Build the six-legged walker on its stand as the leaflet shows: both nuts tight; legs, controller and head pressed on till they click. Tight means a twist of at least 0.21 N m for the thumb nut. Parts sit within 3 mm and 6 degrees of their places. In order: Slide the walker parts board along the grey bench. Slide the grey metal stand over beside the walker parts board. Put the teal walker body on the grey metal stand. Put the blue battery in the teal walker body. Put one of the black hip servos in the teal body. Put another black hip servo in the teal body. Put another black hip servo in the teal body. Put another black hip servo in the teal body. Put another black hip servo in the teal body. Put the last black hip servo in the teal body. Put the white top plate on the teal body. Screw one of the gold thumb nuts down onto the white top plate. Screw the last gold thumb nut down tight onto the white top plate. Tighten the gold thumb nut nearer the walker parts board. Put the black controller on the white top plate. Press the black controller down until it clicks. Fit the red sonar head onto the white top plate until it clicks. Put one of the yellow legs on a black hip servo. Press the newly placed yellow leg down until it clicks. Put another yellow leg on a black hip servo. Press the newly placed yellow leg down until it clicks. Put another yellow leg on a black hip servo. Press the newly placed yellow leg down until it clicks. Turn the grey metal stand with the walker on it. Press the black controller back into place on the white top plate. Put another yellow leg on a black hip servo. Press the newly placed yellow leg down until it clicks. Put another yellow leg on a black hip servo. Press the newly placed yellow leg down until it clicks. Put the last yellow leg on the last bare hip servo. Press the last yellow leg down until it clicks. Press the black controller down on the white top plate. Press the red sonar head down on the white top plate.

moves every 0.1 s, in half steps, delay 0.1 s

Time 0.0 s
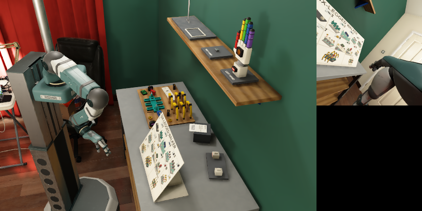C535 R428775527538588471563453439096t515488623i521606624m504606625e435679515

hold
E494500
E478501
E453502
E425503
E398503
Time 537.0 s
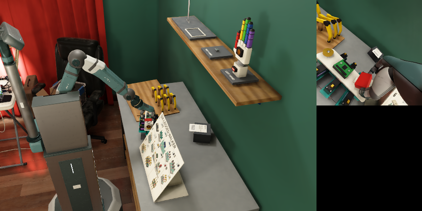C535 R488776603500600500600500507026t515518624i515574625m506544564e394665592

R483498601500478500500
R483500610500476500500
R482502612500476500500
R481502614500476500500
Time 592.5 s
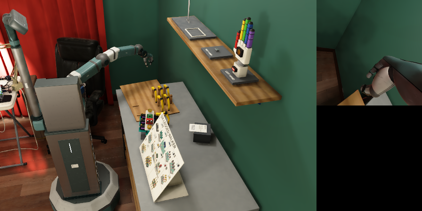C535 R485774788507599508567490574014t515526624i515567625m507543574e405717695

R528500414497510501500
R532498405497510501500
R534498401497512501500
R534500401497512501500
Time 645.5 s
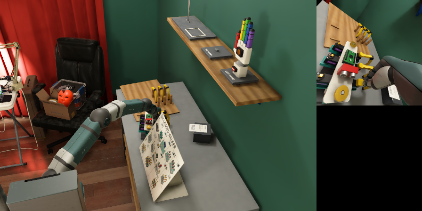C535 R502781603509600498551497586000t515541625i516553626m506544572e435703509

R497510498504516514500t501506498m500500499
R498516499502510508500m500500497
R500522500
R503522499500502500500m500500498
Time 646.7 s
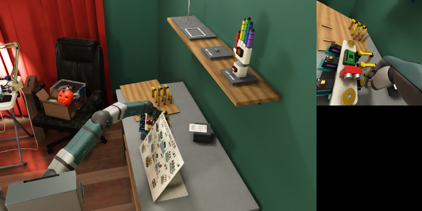C535 R502785603501600501561499579000t513543624i517552626m506544565e437707511

Rt503510497i502489496
Rt503510497
Rt503512496i502486495
Rt503511496i502487495
Rt502509496i502489496
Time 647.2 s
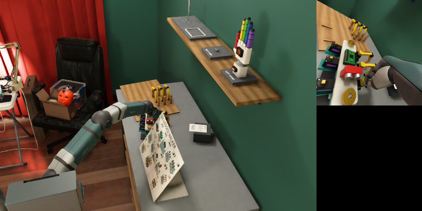C535 R502785603500600501561499579000t513543624i516552626m506545564e437707511

Rt502505498i502494498m500500501
R501542498t501499500i500502501m500499504
R501530498t501501499i501500500m500499506
R503516499t502509496i502491496
R503502499t502512495i502486494m500500499
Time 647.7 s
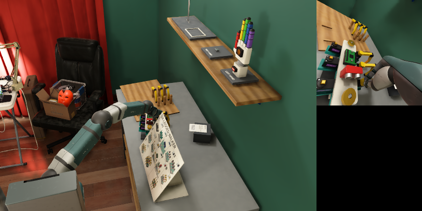C535 R502785603500600501561499579000t513542624i517553626m506544568e437707511

R501484498t502511497i501490496
R501464498t502509498i499494498
R501452498t503508498i499496498m500500498
R500456500t504513496i501487495m500501498
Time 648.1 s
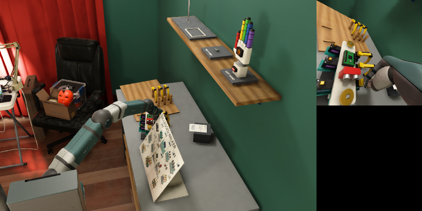C535 R503782603500600500561500579000t513543624i519551626m506544567e437705510

R500468500500500500500t503511497i501489496m500501497
R500482500t503502500i499500500m500500501
Rt502500500i498502500m500499505
Rm500499507
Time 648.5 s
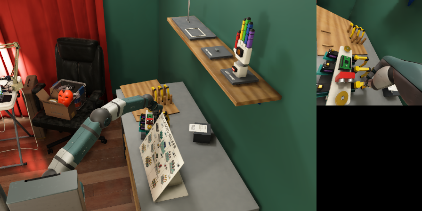C535 R503775602500600500561500579000t512542624i518550625m506545565e436702509

Rt502504498i500498499
Rt502502499i500501500
Rm500500502
Ri500501500
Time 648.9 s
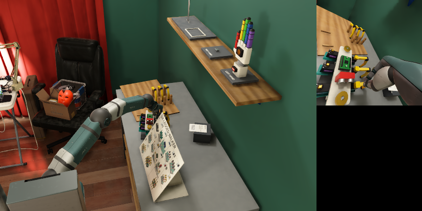C535 R503775603500600500561500579000t513540624i518550625m506544572e436702509

Rt502503499 B504500503
B514500509
B527500516
B538501522
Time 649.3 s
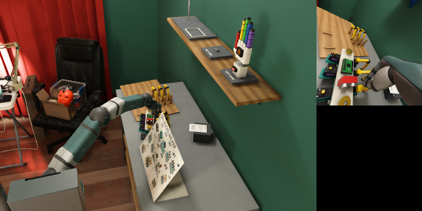C535 R499774608500600500560500580000t513540624i518550625m506543573e434702512

R498502503i500501500 B547501528
B555502531
R499500502m500500499 B561502535
B564502537
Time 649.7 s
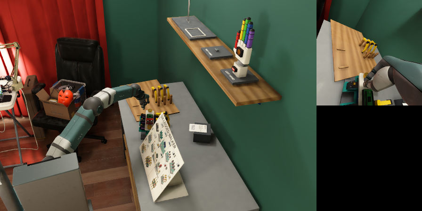C535 R477775637500600500552500585000t513540624i518550625m506543573e422702533

B566502537
B565502537
B561502536
Ri500502500 B556502533
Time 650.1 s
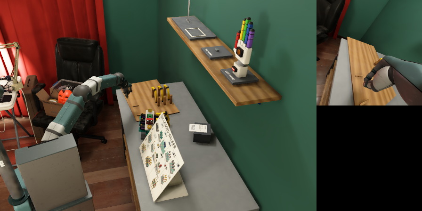C535 R445775671500600500542500591000t513540624i518550625m506543572e402702562

Rt501503499 B548501527
B538501521
Ri500502500 B527501516
R503498497 B515500509
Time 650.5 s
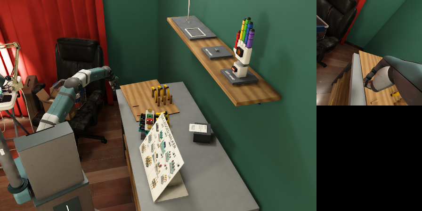C535 R420775693500600500535500594000t513540624i518550625m506543572e385702582

R503498497
hold
Ri500502500
hold
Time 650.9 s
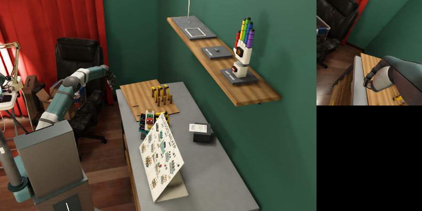C535 R418775695500600500535500594000t513540624i518550625m506543572e382702585

hold
hold
Ri500502500
hold
R506500489503502500500t501502499m500500499
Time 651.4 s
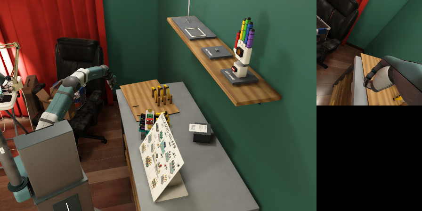C535 R418775695500600500534500594000t513540624i518550625m506543572e382702585

R514502471506506500500
R524502452508510500500
R533504435510514502500t501503499i500501500
R541504420511518501500t501504499m500500499
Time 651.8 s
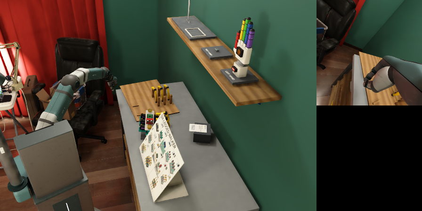C535 R420775689500600504538497592000t513539624i518550625m506543571e382696581

R546506407514520501500m500500498
R547506403514522501500
R549508402514522501500
R550508400514524501500t501503499i500502500
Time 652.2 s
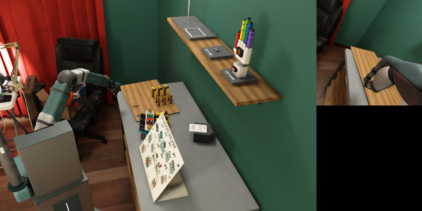C535 R429776671501599514551488585000t513539624i518549625m506543570e383683569

R552508399516524499500
R551508402516524499500
R551508402516524499500
R551508402516524499500
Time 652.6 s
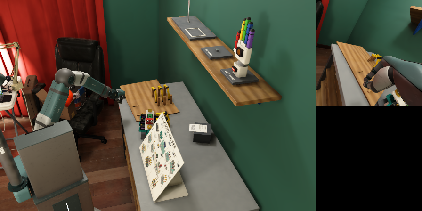C535 R440778651504596526565478572000t513539624i518549625m506543569e385676559

R550508400514524498500
R550510400514526498500
R550508400516526497500
R550508400516526497500
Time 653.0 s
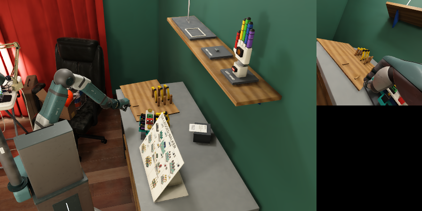C535 R450779630511593536577469556000t513539624i518549625m506543569e387672550

R550508400516526497500m500500499
R549510402514526495500
R549510402516526494500
R545526410514526495500i501502500
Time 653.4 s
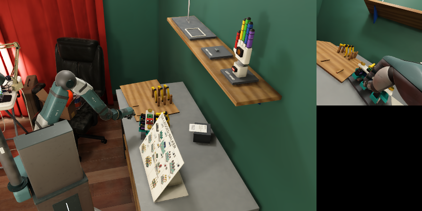C535 R460781610521587544585461536000t513539624i518549625m506543569e391671544

R539548424512522495500
R527566449507514496500
R513576475
R505566493
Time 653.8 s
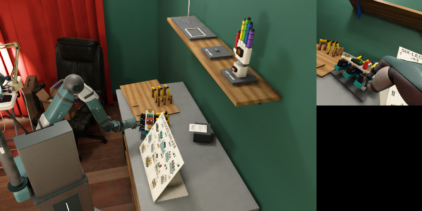C535 R468789595531582548588456519000t513540624i519549625m506543568e402677544

R501550499
R501530499
hold
hold
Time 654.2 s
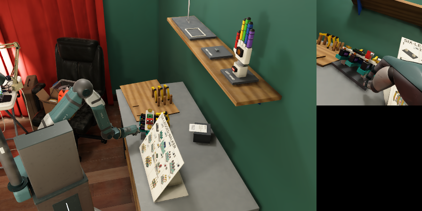C535 R469801594532582548588456518000t513540624i519549625m506543568e409686549

hold
hold
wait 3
R500486500
R500470500
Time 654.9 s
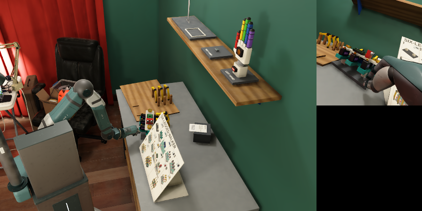C535 R469801594532582547588456518000t513540624i519549625m506543568e409686549

R499454499
R500444500
R500442500
R500446500
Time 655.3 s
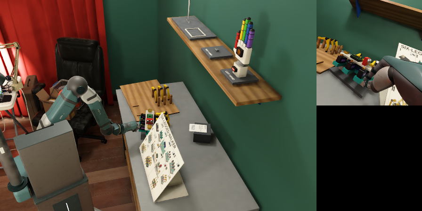C535 R469790594532582547588456518000t513540624i519549625m506543568e404679545

R500456500
R500468500
R500484500
hold
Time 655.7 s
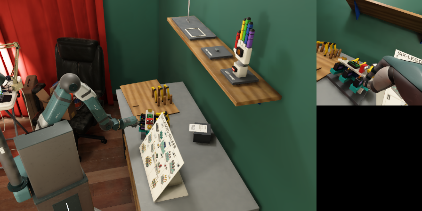C535 R469782594532582547588456518000t513540624i519549625m506543568e397673541

hold
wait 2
B506500495
B516500486
B529499476
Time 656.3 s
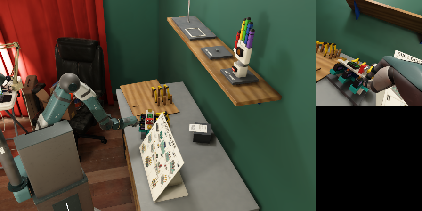C535 R469782594532582547588456518000t513540624i519549625m506543568e396673541

B540499468
R500500500 B550498461
B557498454
B562497449
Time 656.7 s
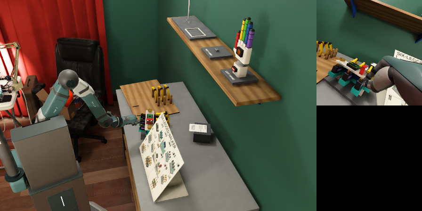C535 R469782597536582544589456509000t513540624i519549625m506543568e392673552

B565497446
B565497446
B563497448
B558497452
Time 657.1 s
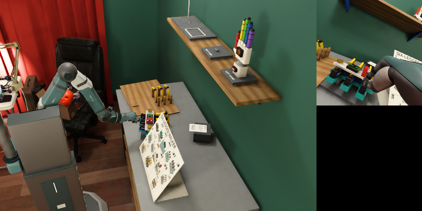C535 R469782604543582538590456495000t513540624i519549625m506543568e386673571

B550498459
B540499467
B529499476
B517499485
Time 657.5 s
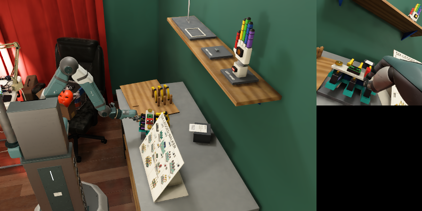C535 R471782609547582532588456484000t513540624i519549625m506543568e384673586

R500500500
hold
hold
hold
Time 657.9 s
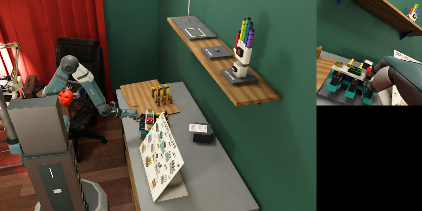C535 R471782610548582531588456482000t513540624i519549625m506543568e384673590

hold
hold
B500500500
hold
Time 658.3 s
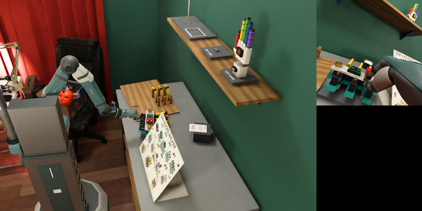C535 R471782610548582531588456482000t513540624i519549625m506543568e384673590

R499500493495498498500
R496500485488498497500
R494500475482496496500
R492500468476496494500
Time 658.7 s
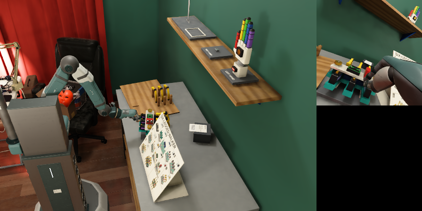C535 R471782608549583528587454485000t513540624i519549625m506543568e383673589

R493500462471494491500
R492504459468494492500
R491526461470496493500
R492552468476496494500
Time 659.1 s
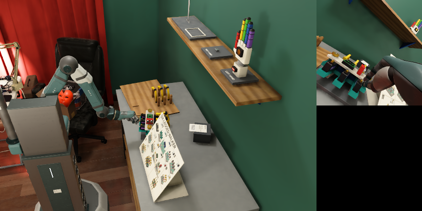C535 R469782600552584513585448498000t513540624i519550625m506543568e383672587

R498568479486498498500t501503499
R500570491
R499558497498500499500
R500542500i500502500
